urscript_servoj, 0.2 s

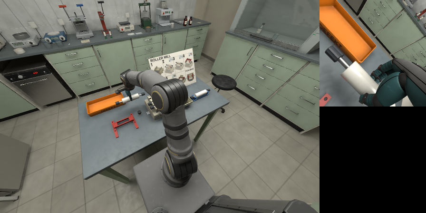R joints 12 23 20 92 -17 41 16, 555 44 123, -19 -1 -98, 98 -1 -19, 29, tips 13 19 105, 17 60 105, 4 61 105. Torso joints 514. Base. Head -29 50. Camera 7 121 642, 56 -32 -76, -49 -87 0
servoj([0.2020, 0.4093, 0.3498, 1.6044, -0.2912, 0.7130, 0.2777])
rq_move(164)
set_thumb([0.013, 0.019, 0.105])
set_index([0.017, 0.060, 0.105])
set_middle([0.004, 0.061, 0.105])
set_torso([0.514])
set_base([0.000, 0.000, 0.0000])
set_head([-0.5109, 0.8689])

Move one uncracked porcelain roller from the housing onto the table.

servoj([-0.0256, 0.4306, 0.2346, 1.6980, -0.5035, 0.4717, 0.5994])
rq_move(212)
set_thumb([0.019, 0.064, 0.079])
set_index([0.017, 0.028, 0.091])
set_middle([0.004, 0.043, 0.098])
set_base([0.000, 0.000, 0.0006])
set_head([-0.5096, 0.8678])
